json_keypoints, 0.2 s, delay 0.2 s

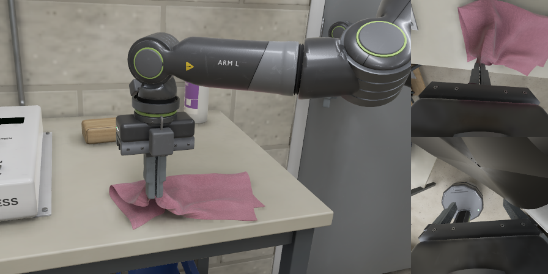R 325 -234 855, 0 0 -100, 0 -100 0, 110. L 448 601 881, 0 0 -100, -68 -73 0, 2. Camera 129 1100 1207, 40 -84 -37, -89 -44 6
{"right": {"points": [325.3, -233.9, 974.9, 325.1, -169.2, 854.8, 325.1, -299.2, 855.1]}, "left": {"points": [447.2, 600.3, 1001.4, 440.1, 592.6, 881.3, 455.0, 608.6, 881.4]}}

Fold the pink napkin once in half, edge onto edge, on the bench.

{"right": {"points": [325.2, -233.7, 974.8, 325.1, -168.9, 854.8, 325.1, -298.9, 854.9]}, "left": {"points": [449.2, 597.7, 1004.1, 442.7, 590.5, 884.1, 456.5, 605.3, 884.2]}}
